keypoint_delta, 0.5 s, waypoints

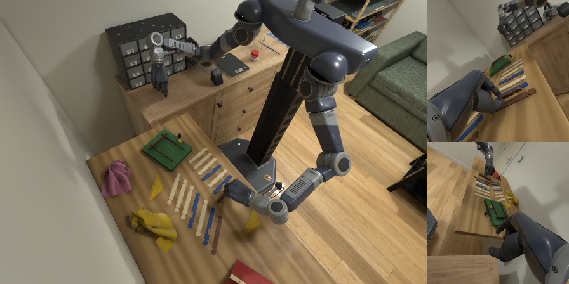R -180 771 835, 4 99 -15, 23 -16 -96, 21, tips 15 22 124, 15 72 126, 6 43 74, -10 40 66, -21 39 60. L 138 864 365, -35 89 29, 72 45 -53, 0, tips 15 -37 125, 16 -52 126, 6 -43 70, -10 -41 62, -21 -40 56. Base. Camera 904, 7 82 57, 100 -8 0

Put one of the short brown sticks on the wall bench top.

R500500500501500496499502504t500500500i500500500m500500500r500500500l500500500 L524522480492494510493492509t500496500i500503500m500500501r500500500l500500500
